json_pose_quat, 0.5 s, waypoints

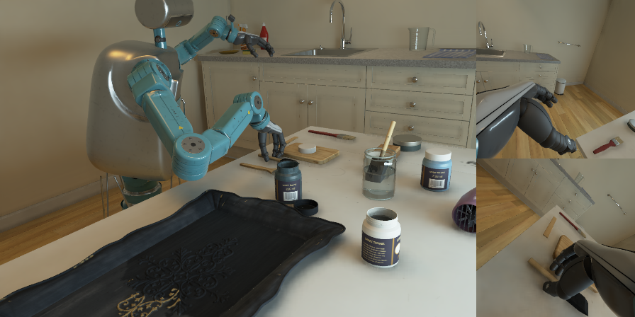R 471 -180 775, 0 1 -100, 78 63 0, 25, tips 15 27 125, 21 67 125, 4 67 125. L 517 281 1059, 49 -59 -64, -77 -64 0, 80, tips 15 0 125, 21 -94 125, 4 -95 126. Camera 311 -1422 1220, 4 94 -34, 100 -7 -7
{"right": {"position": [0.471, -0.180, 0.775], "rotation": [0.003, -0.433, -0.902, -0.002], "gripper": 0.025, "thumb": [0.015, 0.027, 0.125], "index": [0.021, 0.067, 0.125], "middle": [0.004, 0.067, 0.125]}, "left": {"position": [0.517, 0.281, 1.059], "rotation": [0.179, 0.822, -0.383, 0.382], "gripper": 0.080, "thumb": [0.015, 0.000, 0.125], "index": [0.021, -0.094, 0.125], "middle": [0.004, -0.095, 0.126]}}

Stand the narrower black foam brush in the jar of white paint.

{"right": {"rotation": [0.002, -0.433, -0.901, -0.003], "gripper": 0.015, "thumb": [0.015, 0.033, 0.125], "index": [0.021, 0.063, 0.125], "middle": [0.004, 0.062, 0.125]}, "left": {"position": [0.517, 0.281, 1.060], "thumb": [0.015, 0.001, 0.125]}}
